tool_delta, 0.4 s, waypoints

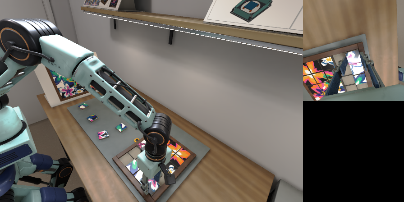R 33 550 271, 0 100 0, -72 0 -70, 48. Base. Camera 598, 3 56 83, 100 -6 0

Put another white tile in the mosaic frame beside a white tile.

R500500503500500500492 B500500500
